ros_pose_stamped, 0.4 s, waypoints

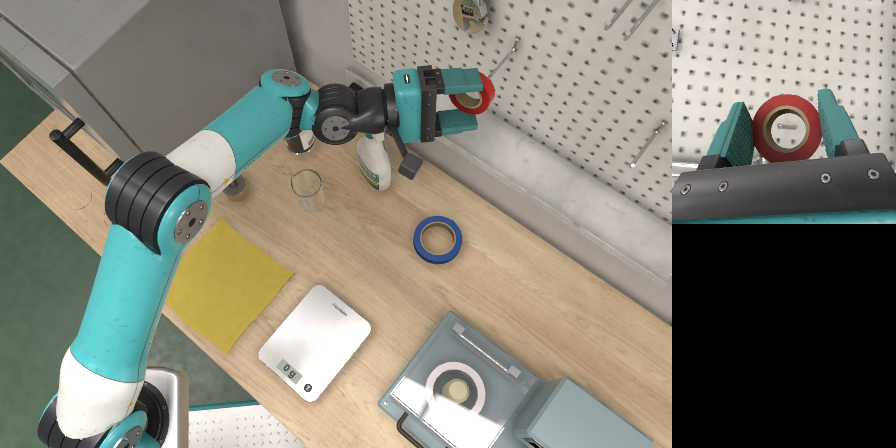R 605 -663 1471, -2 -100 0, -30 1 -96, 59. Camera 184 -498 2162, 35 5 -93, -9 -99 -9
pose: {position: {x: 0.6050, y: -0.6626, z: 1.4710}, orientation: {x: 0.099, y: -0.700, z: 0.698, w: 0.113}}
gripper: {position: 0.0591}

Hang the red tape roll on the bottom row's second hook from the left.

pose: {position: {x: 0.6234, y: -0.6829, z: 1.4694}, orientation: {x: 0.103, y: -0.702, z: 0.696, w: 0.113}}
gripper: {position: 0.0493}
